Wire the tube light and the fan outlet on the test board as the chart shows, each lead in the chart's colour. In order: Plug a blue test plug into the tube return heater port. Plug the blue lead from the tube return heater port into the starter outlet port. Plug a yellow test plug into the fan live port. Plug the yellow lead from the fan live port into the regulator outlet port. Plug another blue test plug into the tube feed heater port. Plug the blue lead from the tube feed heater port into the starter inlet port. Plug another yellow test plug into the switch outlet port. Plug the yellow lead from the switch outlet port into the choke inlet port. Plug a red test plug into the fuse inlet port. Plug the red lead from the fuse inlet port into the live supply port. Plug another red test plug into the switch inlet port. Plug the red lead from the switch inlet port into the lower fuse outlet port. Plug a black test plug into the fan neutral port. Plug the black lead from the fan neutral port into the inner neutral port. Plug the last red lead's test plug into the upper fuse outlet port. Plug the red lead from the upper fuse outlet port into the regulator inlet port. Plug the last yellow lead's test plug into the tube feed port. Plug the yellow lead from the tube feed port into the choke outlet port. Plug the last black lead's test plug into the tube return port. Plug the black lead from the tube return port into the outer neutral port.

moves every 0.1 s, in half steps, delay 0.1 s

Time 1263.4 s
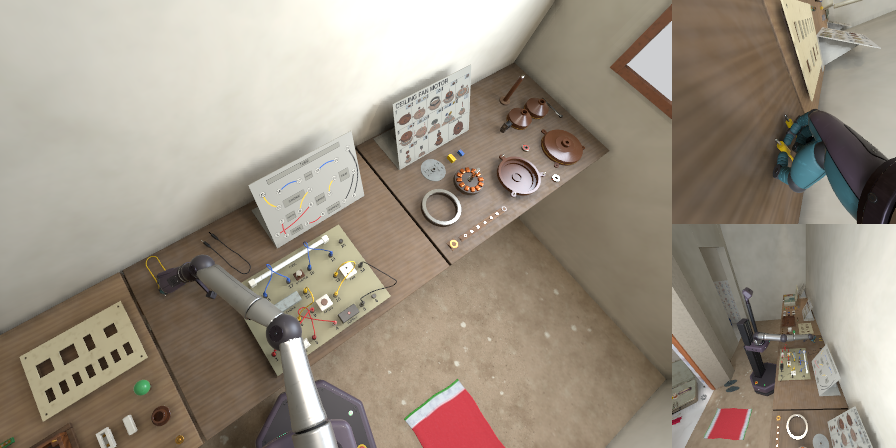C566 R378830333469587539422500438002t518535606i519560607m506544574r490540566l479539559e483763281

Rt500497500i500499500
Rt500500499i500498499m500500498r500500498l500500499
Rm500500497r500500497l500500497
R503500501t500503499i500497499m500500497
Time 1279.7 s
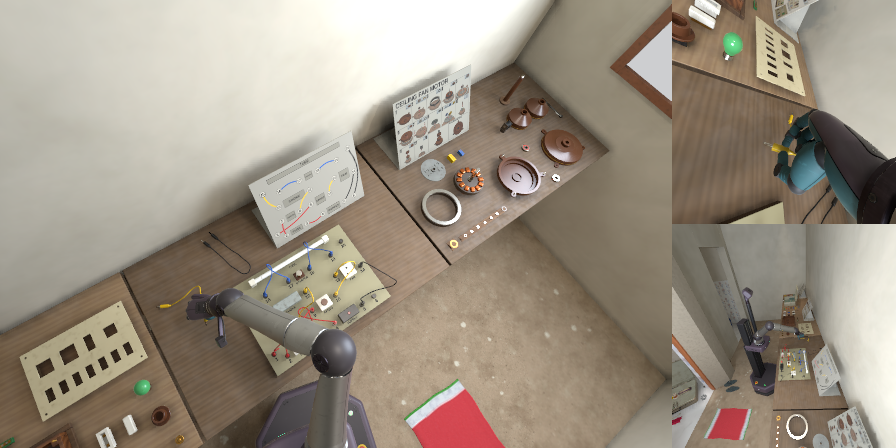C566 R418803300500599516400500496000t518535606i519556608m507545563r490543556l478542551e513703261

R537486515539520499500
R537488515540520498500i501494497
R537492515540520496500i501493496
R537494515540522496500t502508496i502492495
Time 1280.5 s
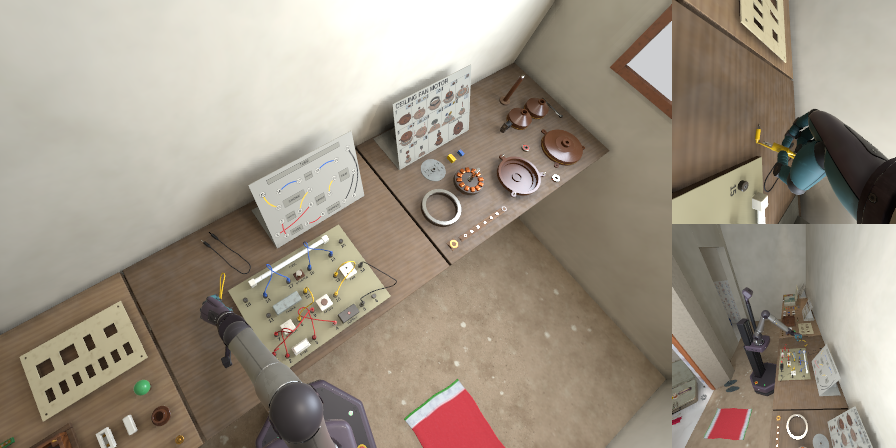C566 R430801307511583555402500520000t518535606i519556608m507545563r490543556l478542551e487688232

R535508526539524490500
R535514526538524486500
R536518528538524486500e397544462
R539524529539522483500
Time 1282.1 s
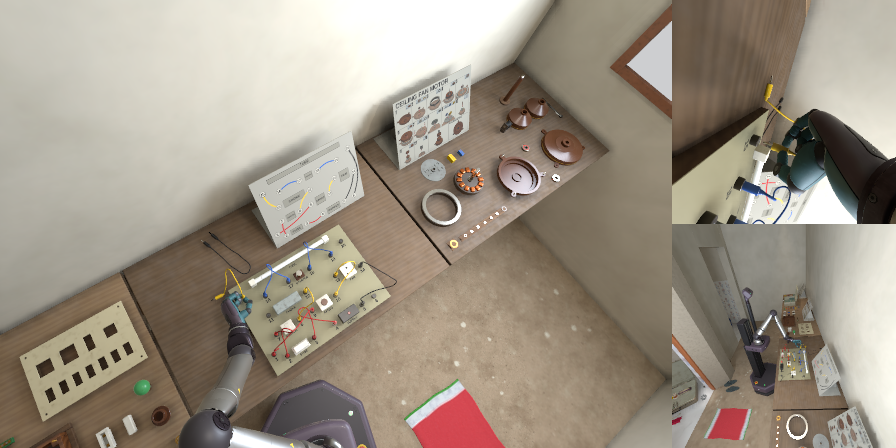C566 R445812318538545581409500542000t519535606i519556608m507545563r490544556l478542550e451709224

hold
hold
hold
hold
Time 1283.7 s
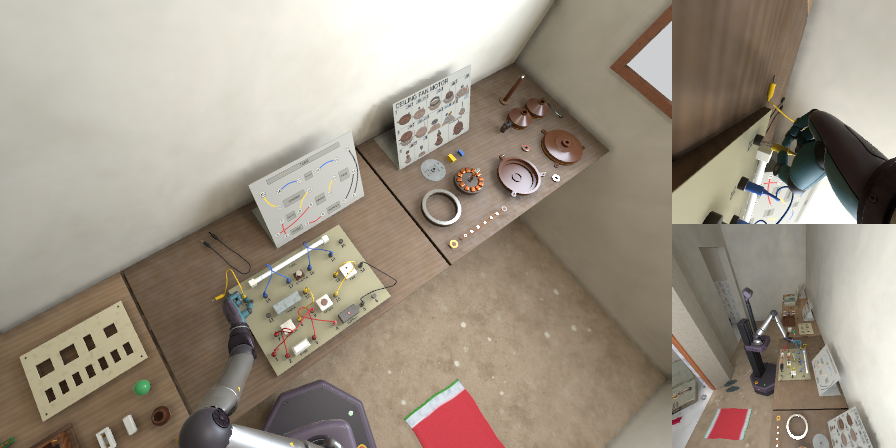C566 R445814318538545581409500542000t519535606i519556608m507545563r490544556l478542550e450710226

R502506499
R502506499
R503506501
hold
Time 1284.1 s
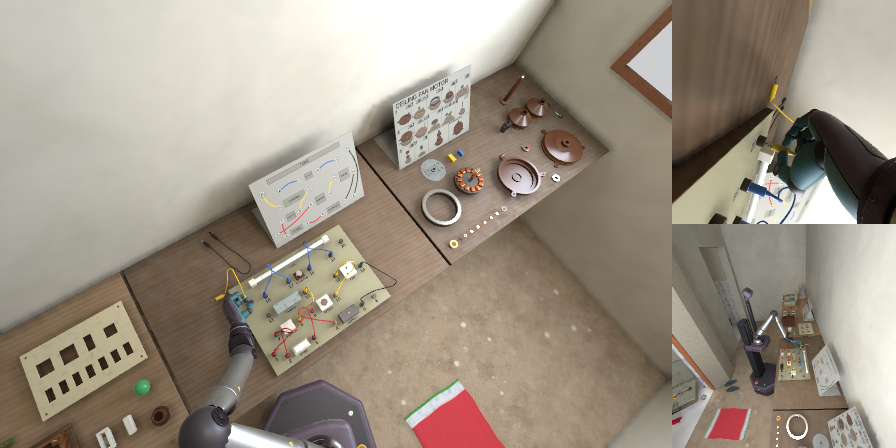C566 R445815318538545581409500542000t518535606i519556608m507545563r490544556l478542550e449711226

Ri502493496
R504502498t501508496i502491495
R502498499t501510495i502490494
Rt501511495i501489493
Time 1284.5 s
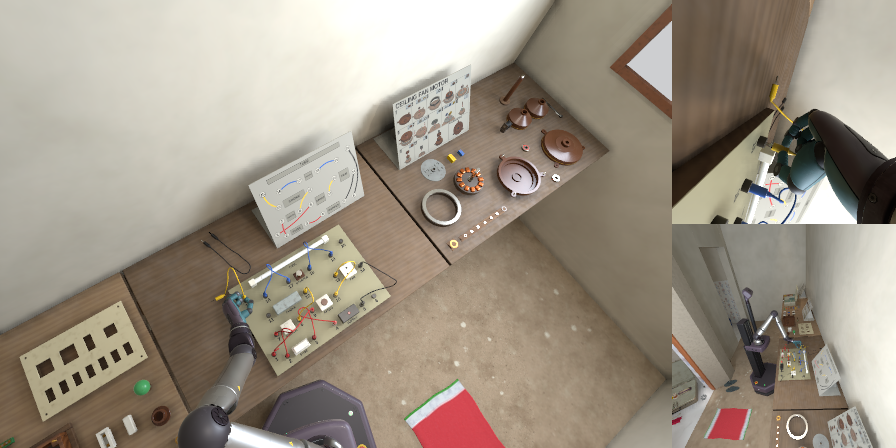C566 R445815319537545581409499542000t518535606i519556608m507545563r490544556l478542550e449711226

hold
hold
Ri498488491
hold
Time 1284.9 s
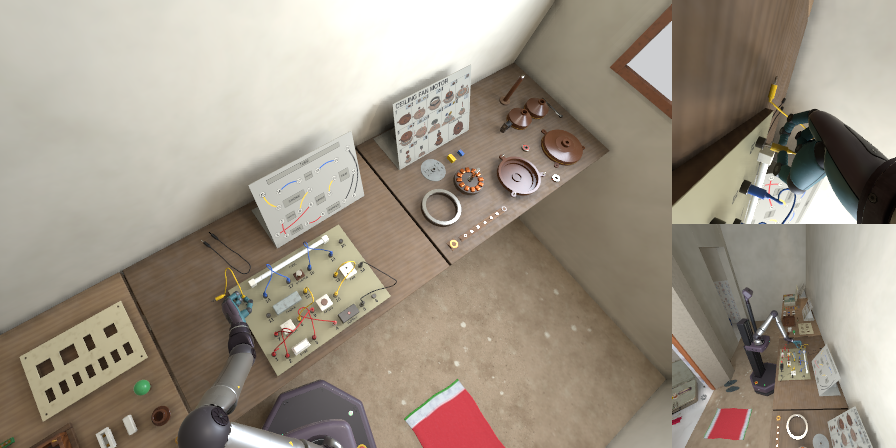C566 R445815319537545581409499542000t518536606i525557609m507545563r490544556l478542550e449711226

Rt503511494i498487490
Rt503509495i502490494
Rt503507497i502492496
Ri501491495
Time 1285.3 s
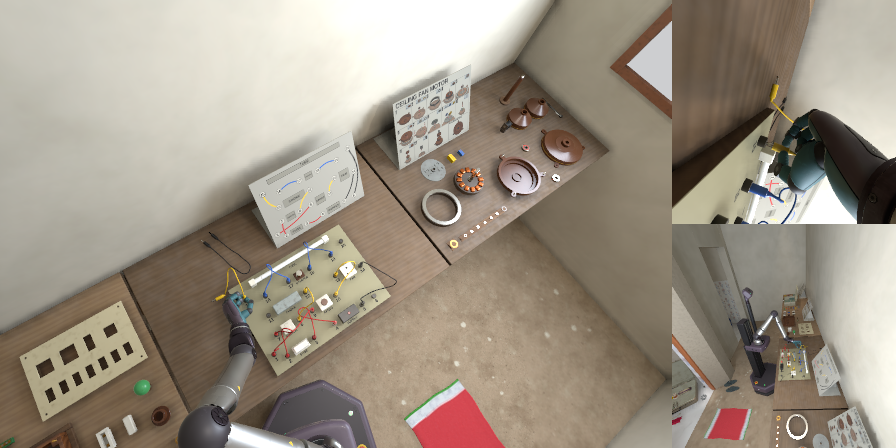C566 R445815319538545581409500542000t518536606i519556608m507545563r490544556l478542550e449711226

hold
R502500499t502508496
R502502499
R502504499
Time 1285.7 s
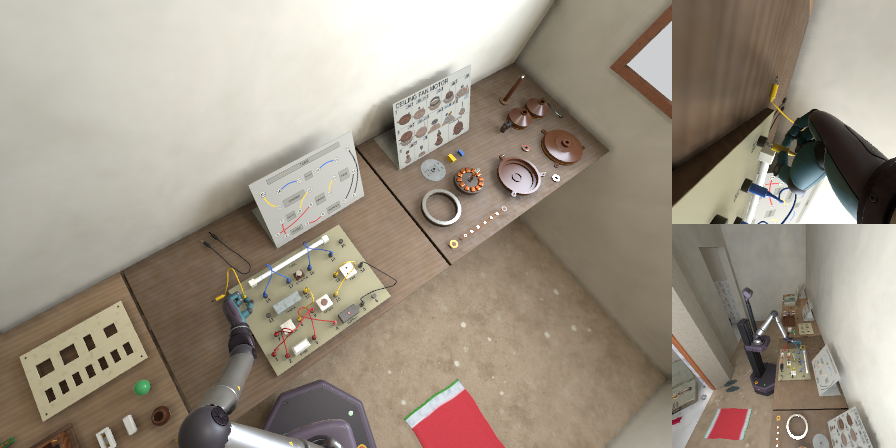C566 R445815319538545581409500542000t518535606i519556608m507545563r490544556l478542550e449711226

R502506499t502509496
R502508499t503511494i503489493
R504508498t503513493i503487492
R504508498t503515492i503486491
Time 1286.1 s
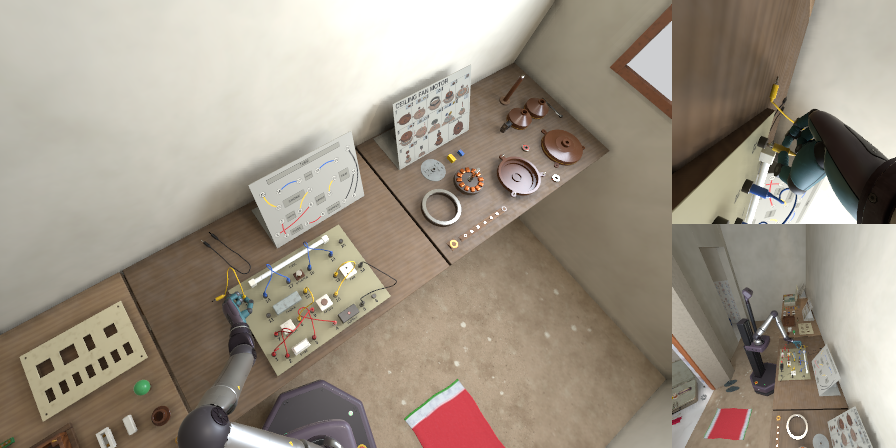C566 R445816319537545581409500542000t517535606i519556608m507545563r490544556l478542550e449712227

R504508498t504517491i504484489
R502510499t504518490i504483488
R502510499
R503510501
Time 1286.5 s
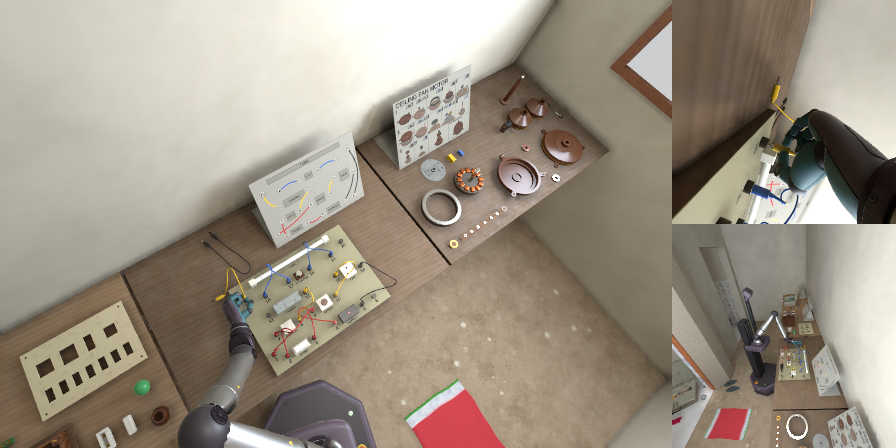C566 R445817319537545581409499542000t517536606i519556608m507545563r490544556l478542550e449712227

R503512501t505518490
R503514501
R502514499
R503500501500500500500
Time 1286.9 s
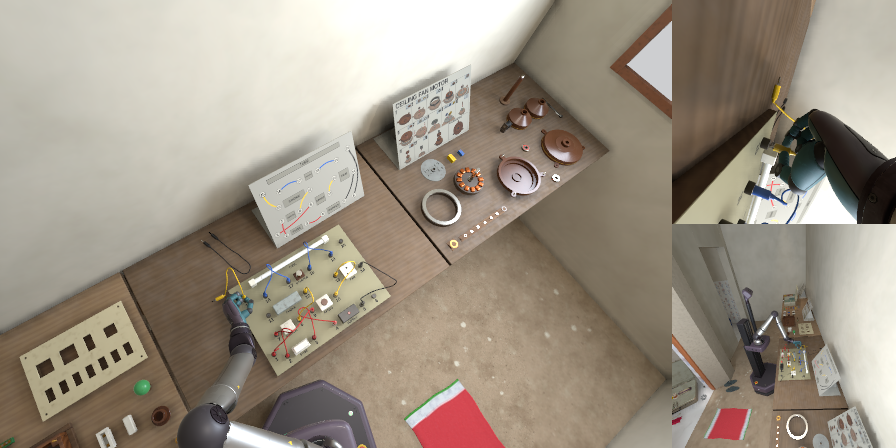C566 R445817319537544581409499542000t516536606i519556607m507545563r490544556l478542550e448713227

hold
hold
R502500499
hold
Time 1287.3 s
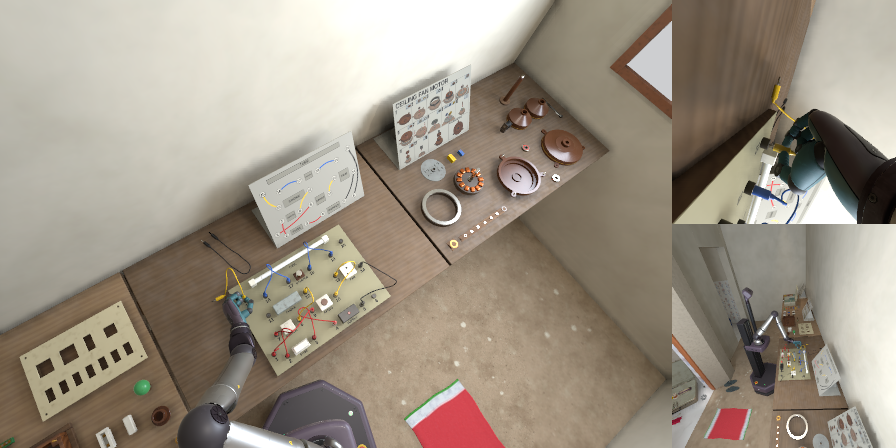C566 R445817319537545581409499542000t517536606i519555607m507545563r490544556l478542550e449712227

hold
hold
hold
hold
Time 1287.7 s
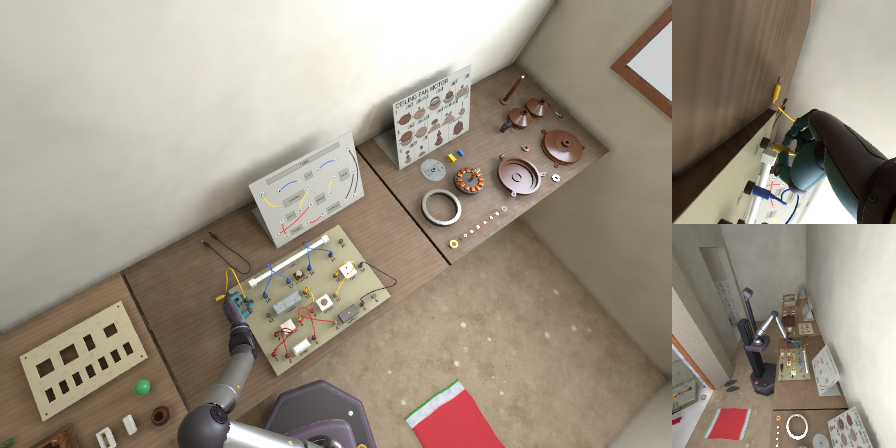C566 R445817319537544581409499542000t517536606i519555607m507545563r490544556l478542550e448712227

hold
hold
hold
hold
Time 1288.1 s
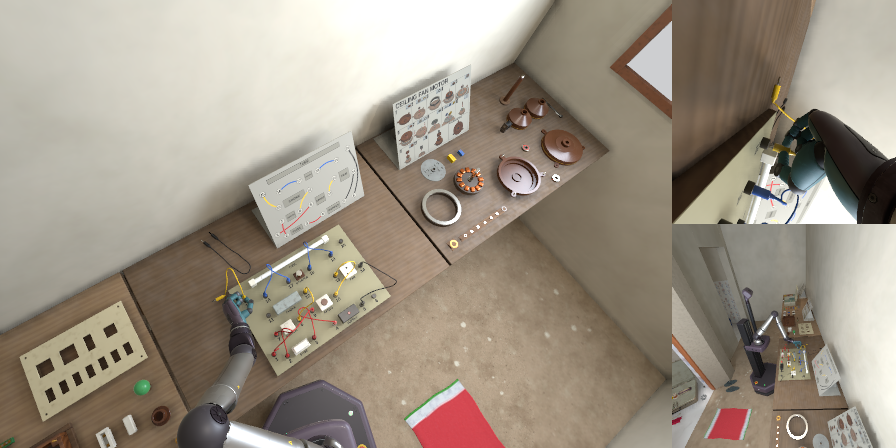C566 R445817319537544581409499542000t517536606i519555607m507545563r490544556l478542550e448712227

hold
hold
hold
hold
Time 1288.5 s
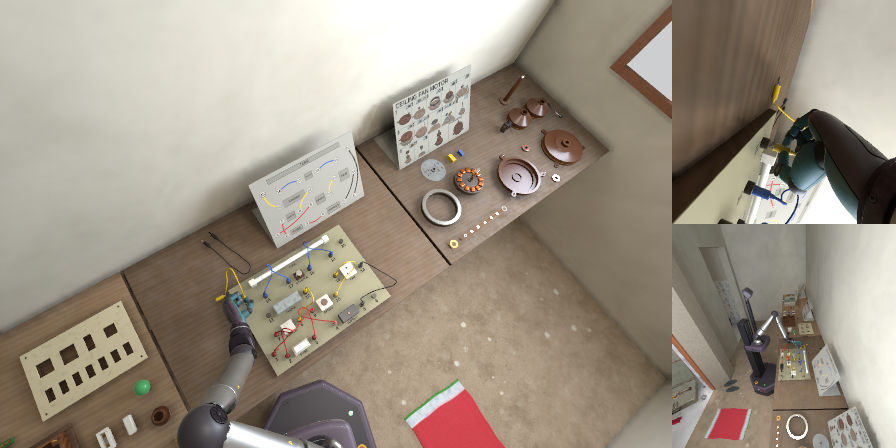C566 R445817319537544582409499542000t517536606i519555607m507545563r490544556l478542550e448712227

hold
hold
R504502498
R505502496
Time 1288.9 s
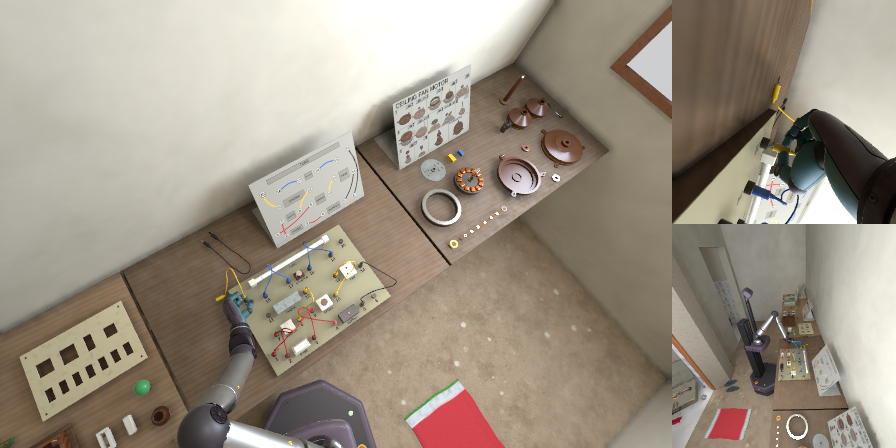C566 R445817319537544582409499542000t517536606i519555607m507545563r490544556l478542550e448712227

R507504495
R507506495
R505508496
R505510496
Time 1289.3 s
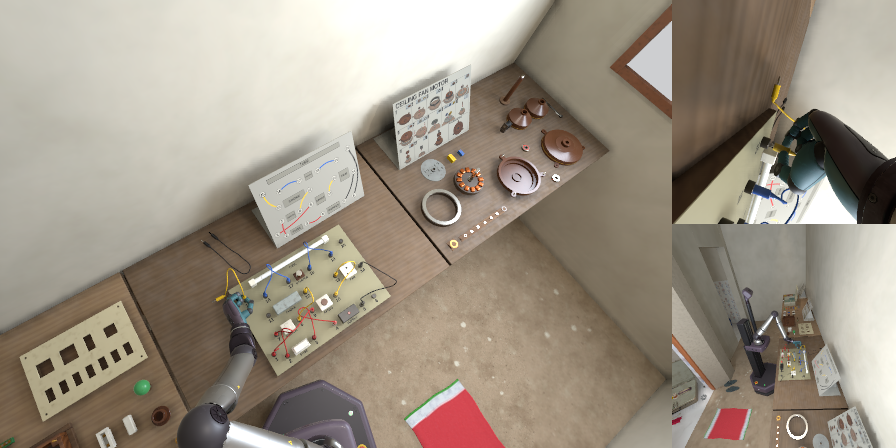C566 R445817319537544582409499542000t518536606i519556608m507545563r490544556l478542550e448713227

hold
R504512498
R504514498
R506516498
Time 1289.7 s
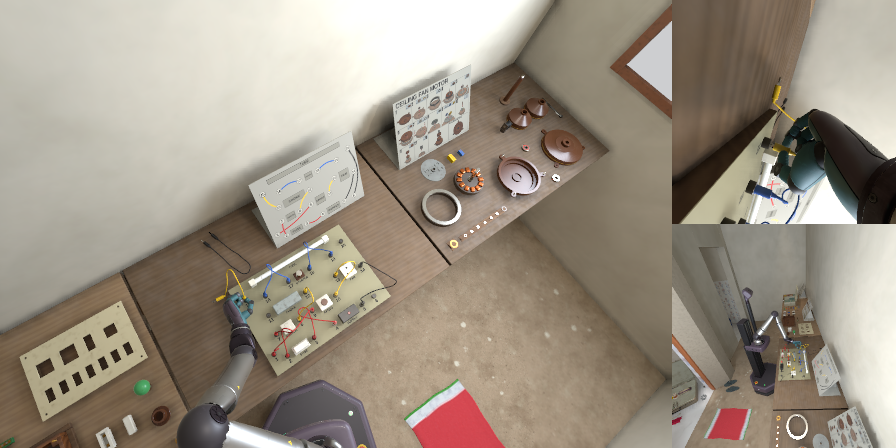C566 R445817318537544582409499542000t517536606i519556607m507545563r490544556l478542550e448713227

R506516498t506518490i504483489
R506516498
R506516499
R504514500
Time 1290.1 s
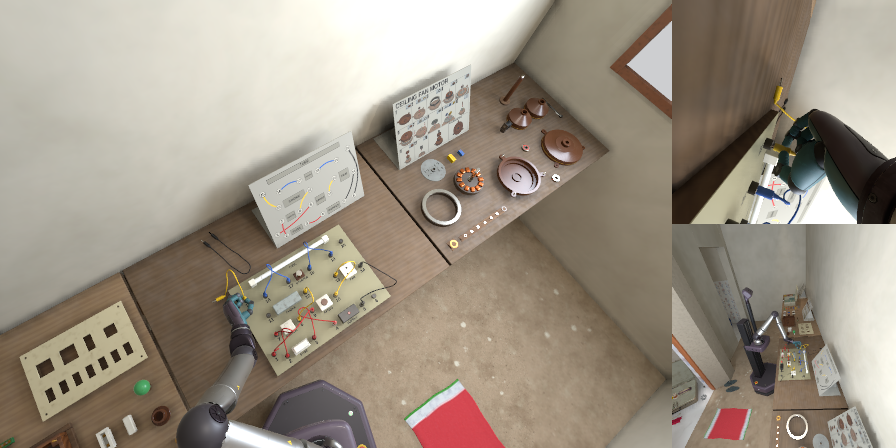C566 R445818318537544582409499542000t518536606i519556607m507545563r490544556l478542550e447714228

R504512500
R504514500
hold
hold
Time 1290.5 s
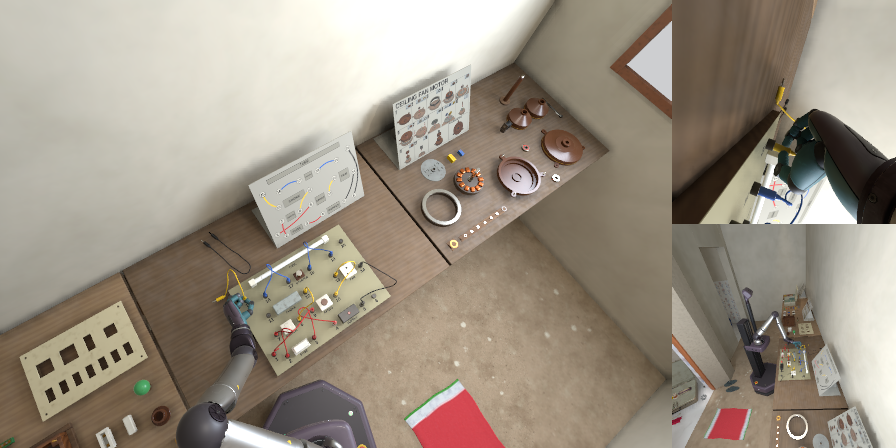C566 R445819318537544582409499542000t518536606i519556607m507545563r490544556l478542550e447714228

hold
Rt503518489
hold
hold
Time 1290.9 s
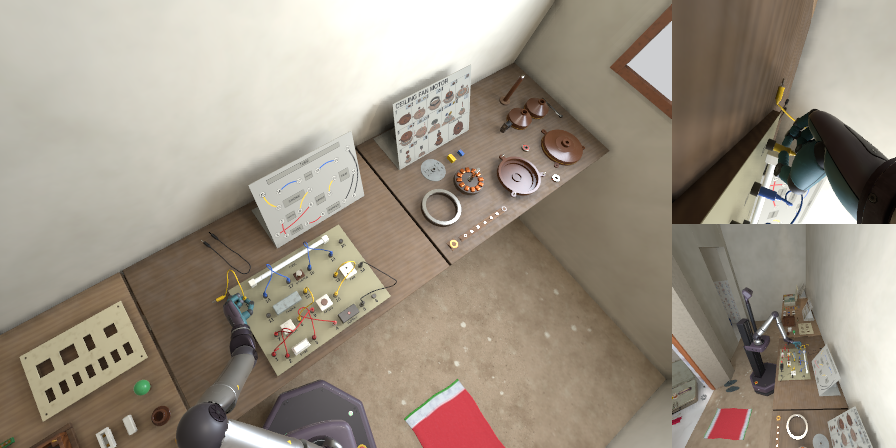C566 R445819318537544582409499542000t517536605i519556607m507545563r490544556l478542550e447714228

hold
hold
hold
hold
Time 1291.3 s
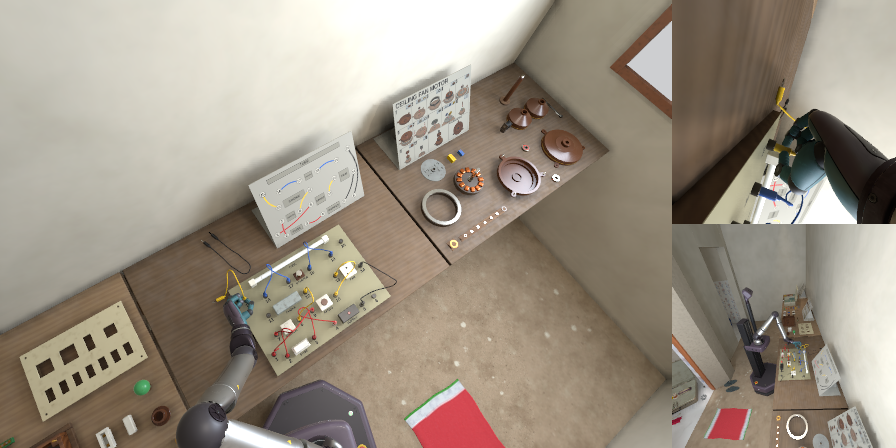C566 R445819318537544582409498542000t517536605i519556608m507545563r490544556l478542550e447714228

hold
hold
hold
hold
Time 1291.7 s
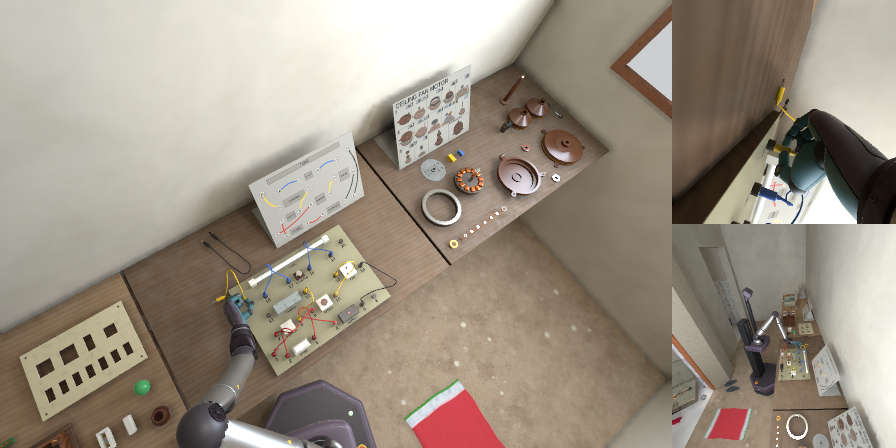C566 R445819318537544582409498542000t517536605i519556608m507545563r490544556l478542550e447714228

hold
hold
hold
hold
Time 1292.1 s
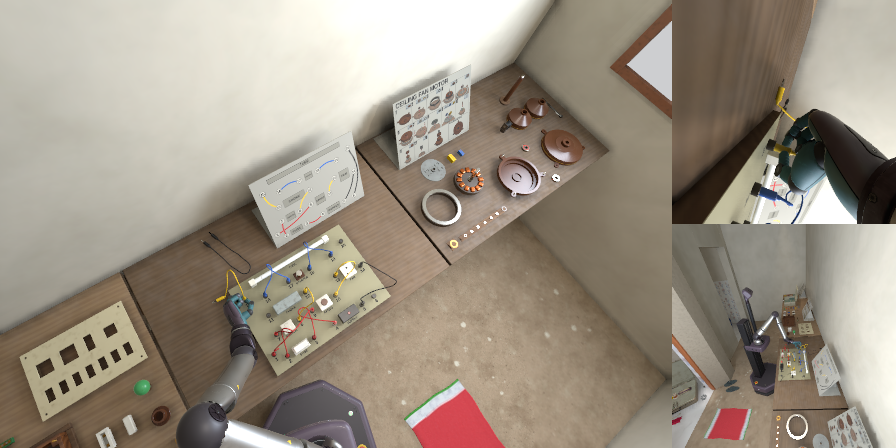C566 R445819318537544582409498542000t517536605i519556608m507545563r490544556l478542550e447714228

hold
hold
hold
hold
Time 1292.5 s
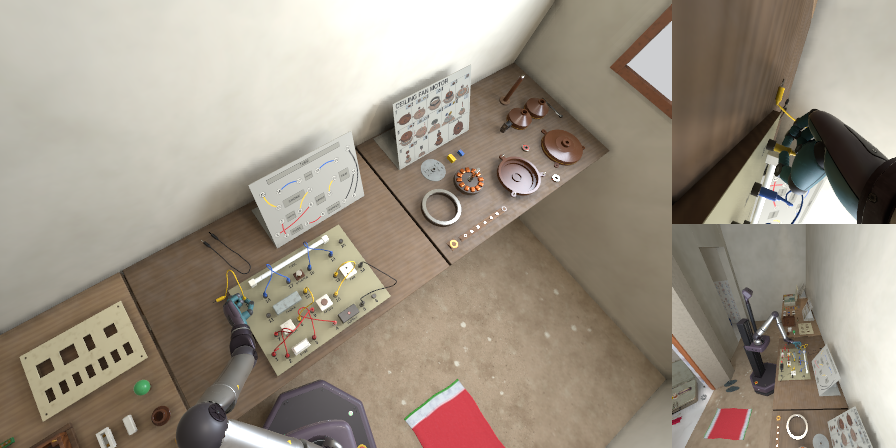C566 R445819318537544582409498542000t517536605i519556608m507545563r490544556l478542550e447714228

hold
hold
hold
hold
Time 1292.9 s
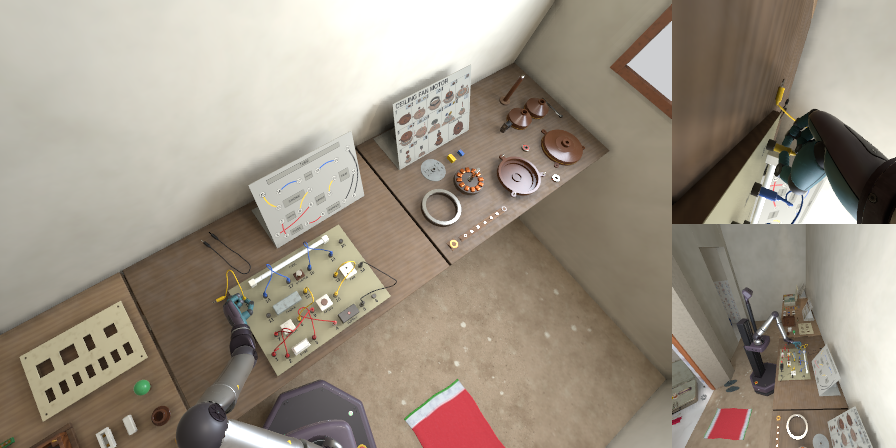C566 R445819318537544582409498542000t517536605i519556608m507545563r490544556l478542550e447714228

hold
hold
hold
R506512499
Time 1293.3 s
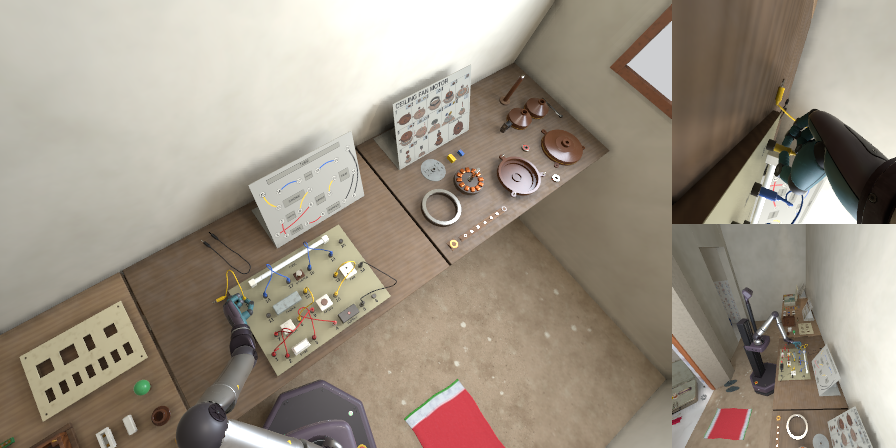C566 R445819318537544582409498542000t517536605i519556608m507545563r490544556l478542550e447714228

hold
hold
hold
hold
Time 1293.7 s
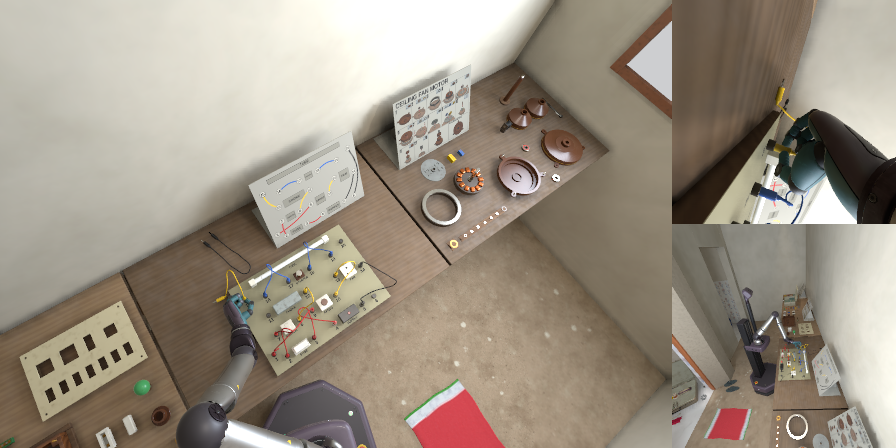C566 R445819318537544582409498542000t517536605i519556608m507545563r490544556l478542550e447715228

hold
hold
hold
hold
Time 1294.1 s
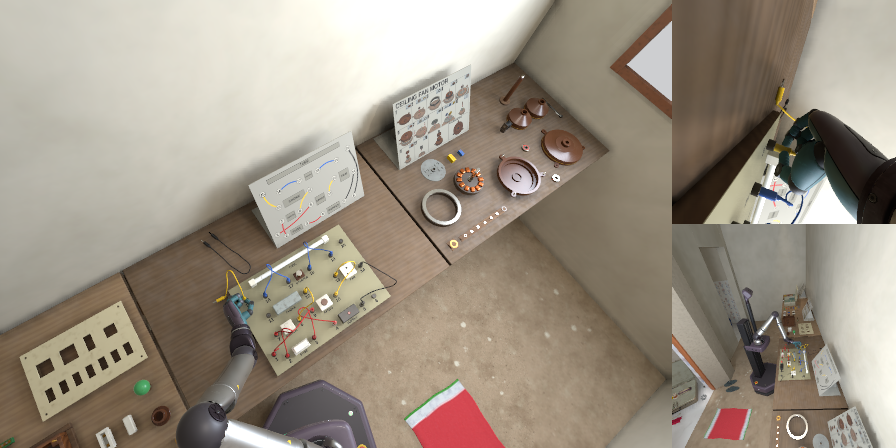C566 R445819318537544582409498542000t517536605i519556608m507545563r490544556l478542550e447715228

hold
hold
hold
hold
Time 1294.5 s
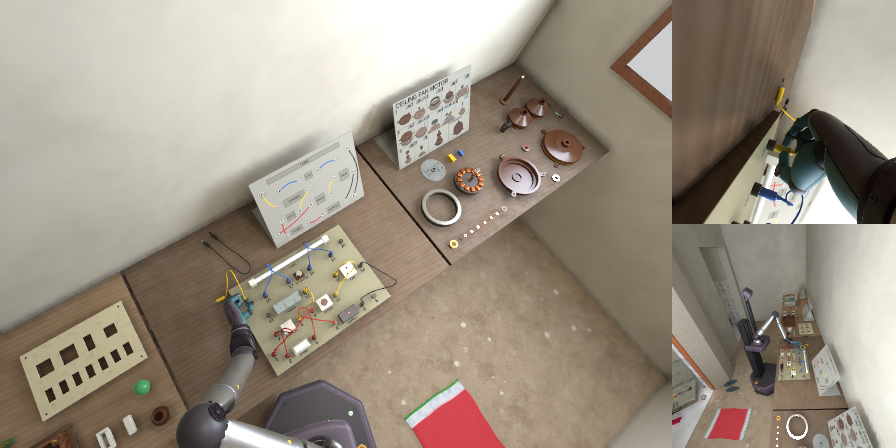C566 R445819318537544582409498542000t517536605i519556608m507545563r490544556l478542550e447715228

hold
hold
hold
hold
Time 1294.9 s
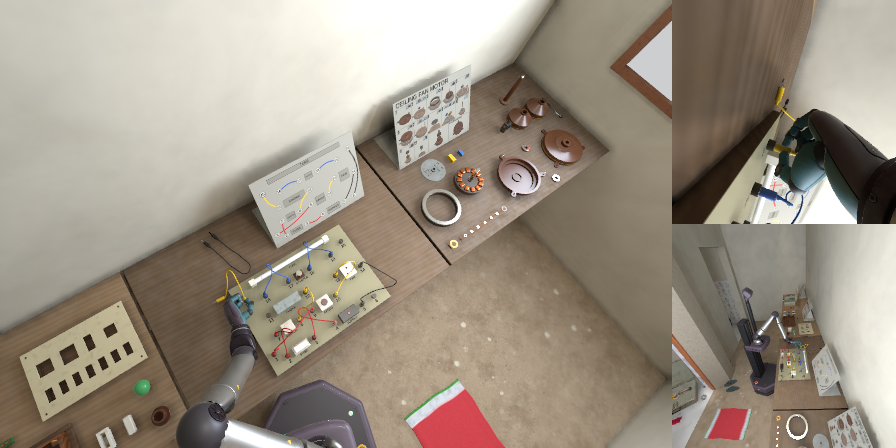C566 R445819318537544582409498542000t517536605i519556608m507545563r490544556l478542550e447715228

hold
hold
hold
R506508499t504514493i503486492
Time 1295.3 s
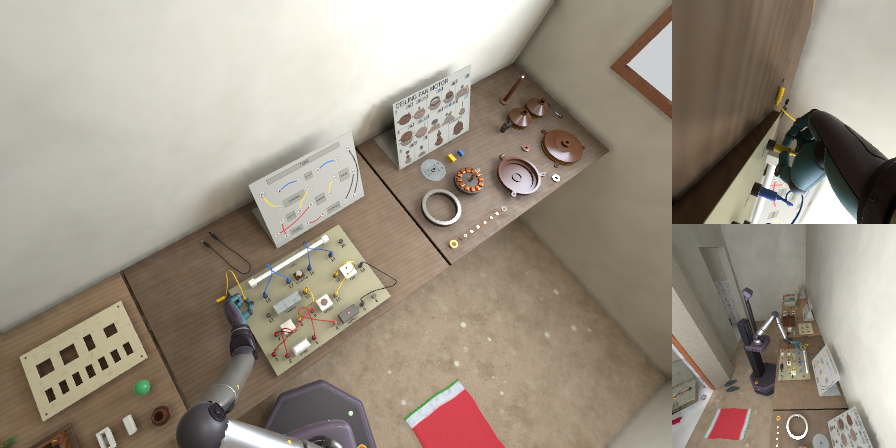C566 R445819318537544582409498542000t517536605i519556608m507545563r490544556l478542550e447715228

R506502499t501505498i501495498
R506500499t500499500i500501500
R504498500t500496501i500503500
R504496498t500494502i499505500
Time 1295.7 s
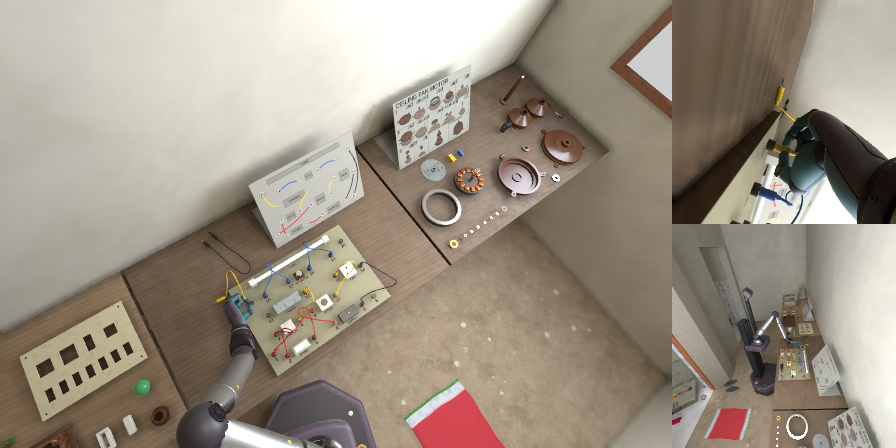C566 R445819318537545581409499542001t516535605i518557608m507545563r490544556l478542550e447714228

R501488493t501492501i499508500m500499505r500498504l500498504
R496476480500500500500t501496500i499508500m500499506r500497506l500499503
R489464470t501499500i500504500m500500506r500499504l501498506
R485446459i500501500m500500506r500499506l500499502
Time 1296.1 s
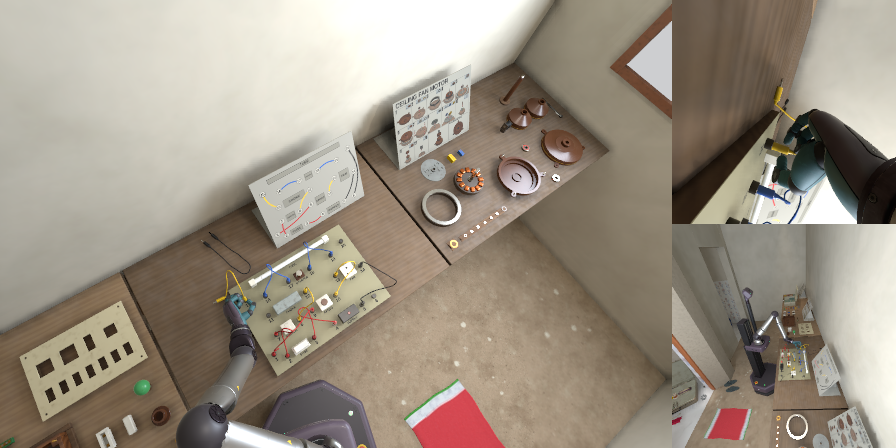C566 R445817317537545581409499542012t517528606i517566608m507544567r490541560l478541553e449711225

R483432455t500501500i500499500m500500506r500499505l501498503
R480422454i500499500l501499503
R482426458
R486448471r500500501
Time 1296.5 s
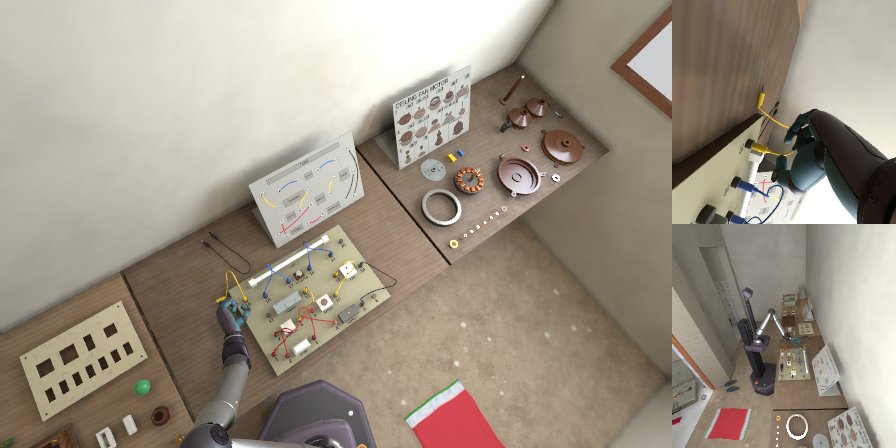C566 R441806310537545581409499542011t517529607i518565608m507544574r490540565l479539558e454702214

Rl500500501
hold
R502496499l500500501
hold
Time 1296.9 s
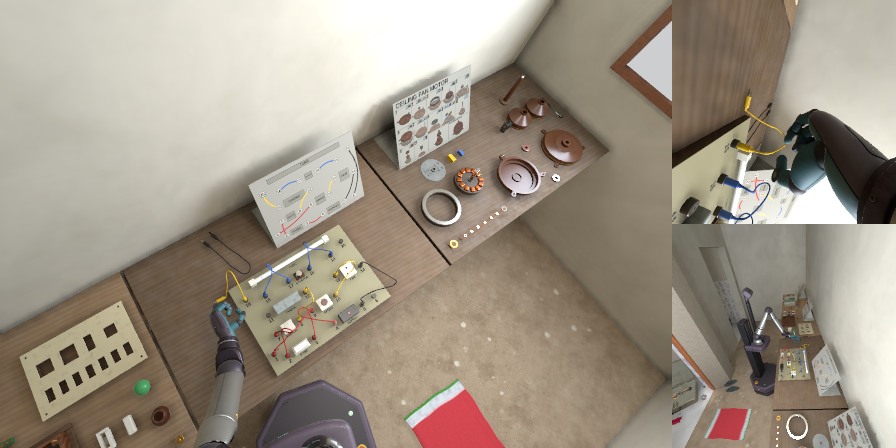C566 R440801307537545581409499542010t517529607i518565608m507544574r490540566l479539559e456699211

hold
hold
hold
hold
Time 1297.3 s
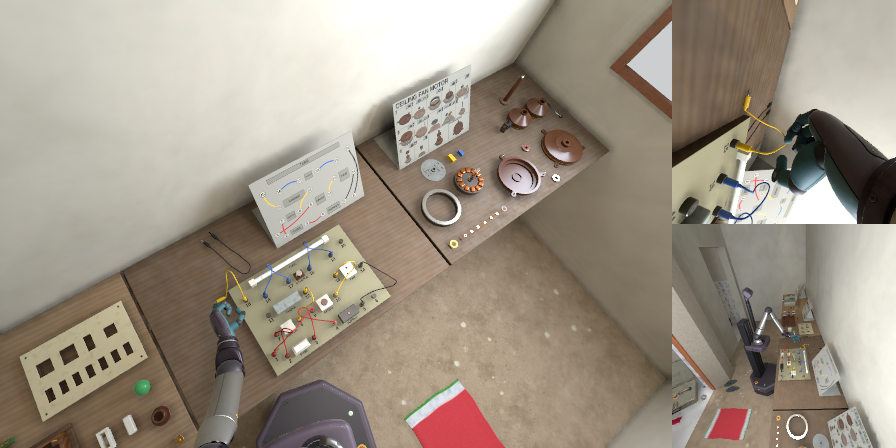C566 R440801307537545581409499542010t517529607i518565608m507544574r490540566l479539559e457699211

hold
hold
hold
R494502501496504502500t500499500i500501500
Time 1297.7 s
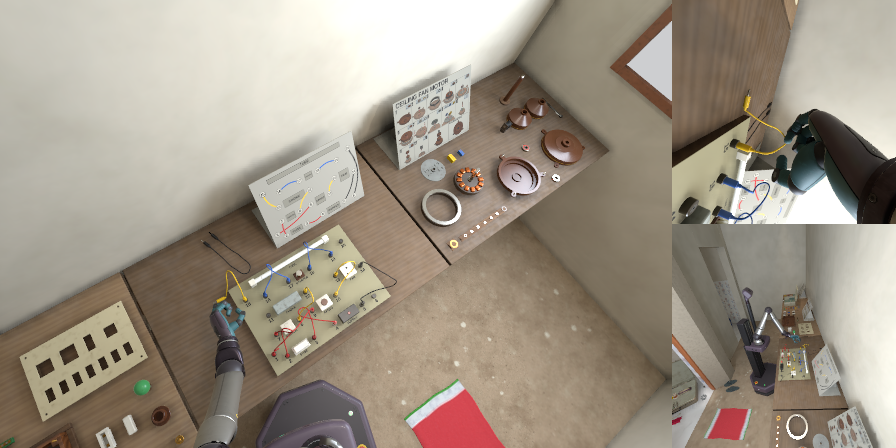C566 R440801307537545581409499542010t517529607i518565608m507544574r490540566l479539559e456699211

R484504503493510503500
R468508507489516505500
R456512510486520508500t500499500
R451516512482524510500
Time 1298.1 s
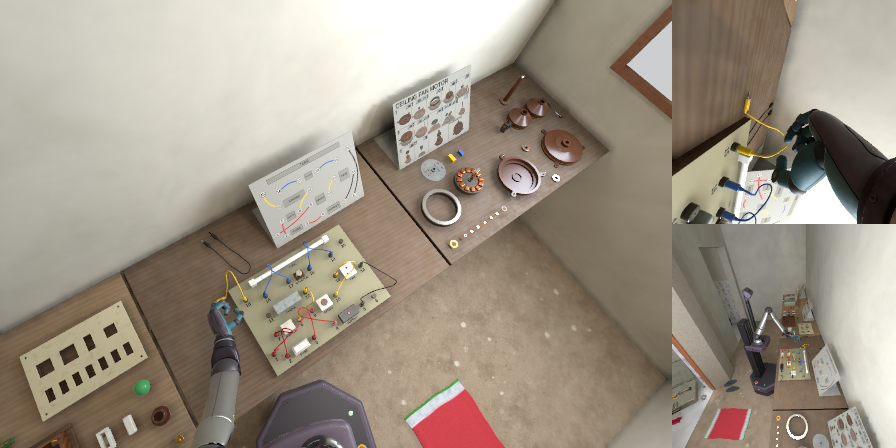C566 R437802308541548577412500547011t517528606i518566608m507544574r490540566l479539559e454701209

R453520512481524512500
R457520512481524512500
R462522512482524514500
R472524516482524514500
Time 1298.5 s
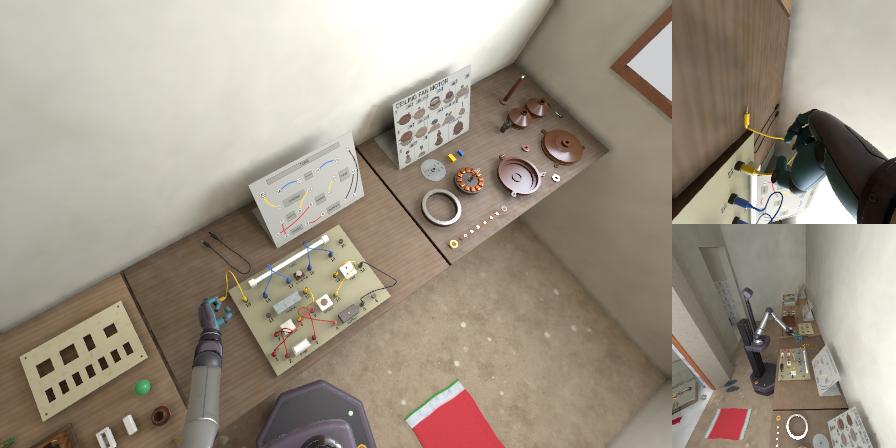C566 R429806310548559565419500559012t517528606i518566608m507544574r490540566l479539559e448707207

R482526519482526514500
R490528522483526516500
R494530522485526515500
R498532520486524517500
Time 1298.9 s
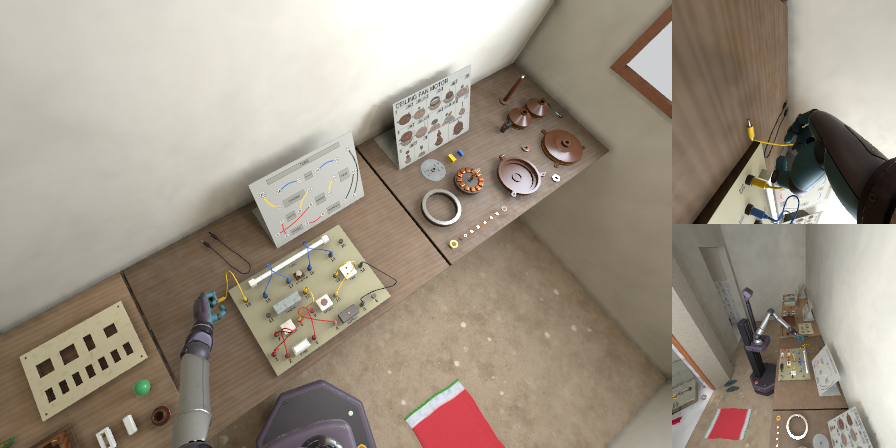C566 R426811313551569552429500570012t517528606i518566608m507544574r490540566l479539559e447709214

R500534520486524517500
R500536520486524517500
R499538518486524517500
R500536515487524516500
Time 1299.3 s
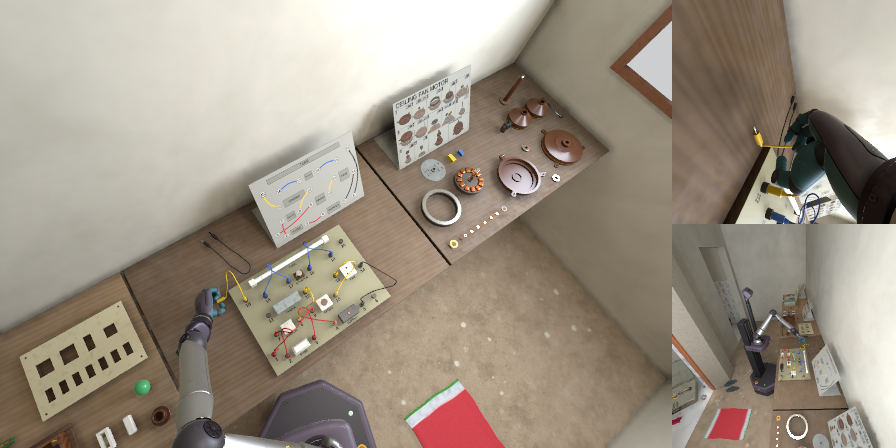C566 R425817316551577538440500580012t517528606i518566608m507544574r490540566l479539559e448711224

R499532513491520515500
R500524511495516513500
R501518508495512509500
R502510504
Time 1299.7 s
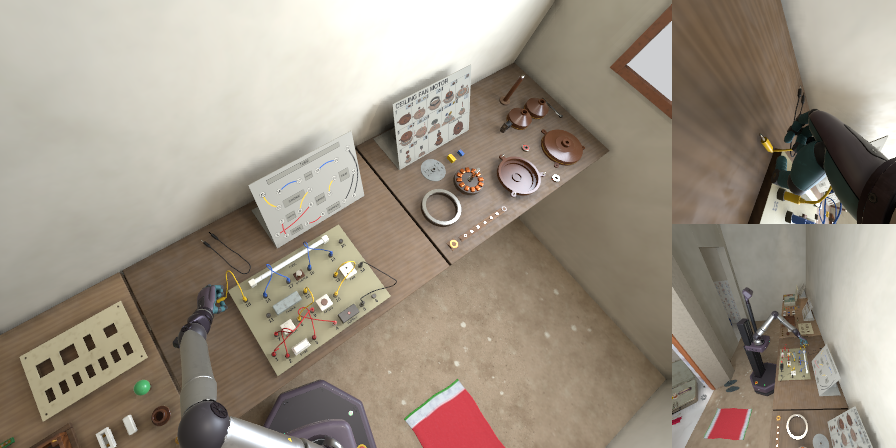C566 R425823318548583528449500586012t517528606i518566608m507544574r490540566l479539559e448714229

hold
hold
R502498499501500502500
hold
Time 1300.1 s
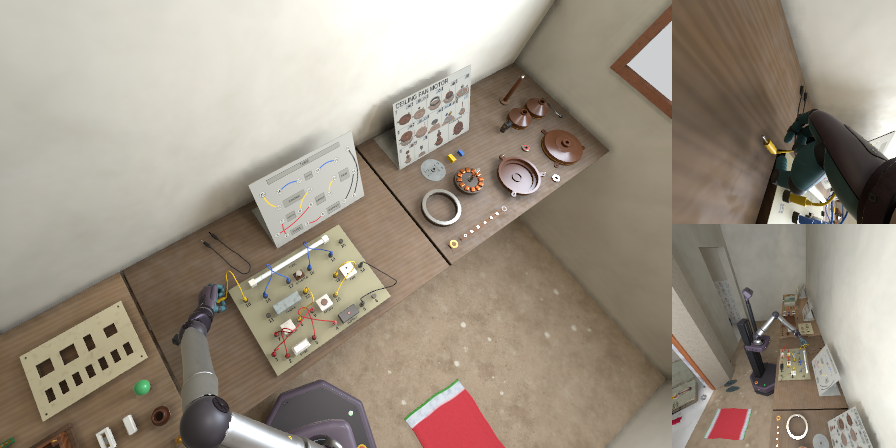C566 R425824318548584526451501587012t517528606i518566608m507544574r490540566l479539559e449714230

R502498499
hold
R501500497
R501504497500498500500
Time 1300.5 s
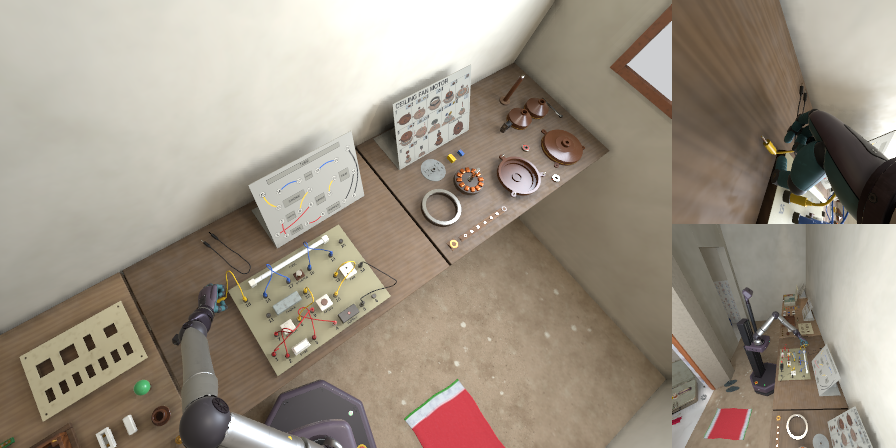C566 R425824318547584527451500587012t517528606i518566608m507544574r490540566l479539559e448714230

R500512496e488512492
R501518497500496500500
R503522497
R504522498
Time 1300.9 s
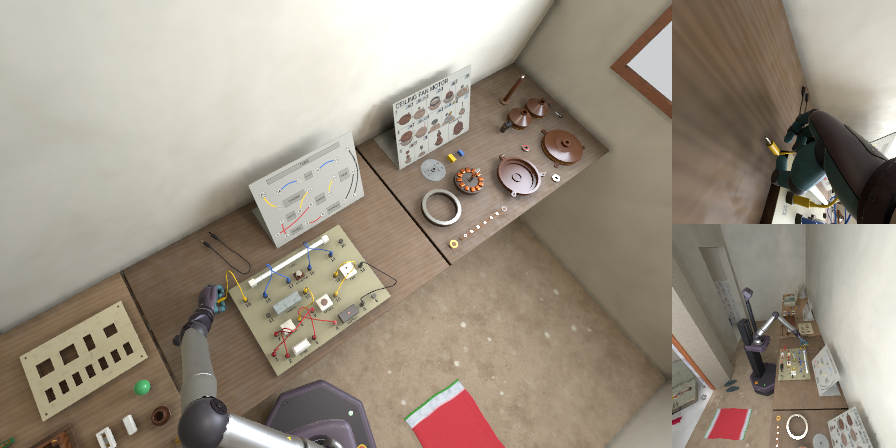C566 R424826318547584527450500586012t517528606i518566608m507544574r490540566l479539559e447716229

R503518497
R504512498
R502506499
hold
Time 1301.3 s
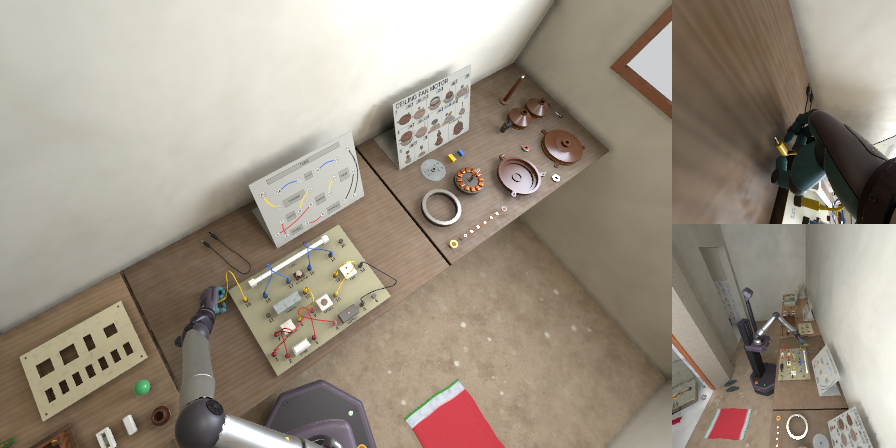C566 R424829317547584527449500586012t517528606i518566608m507544574r490540566l479539559e445718229

R502500499
hold
hold
hold
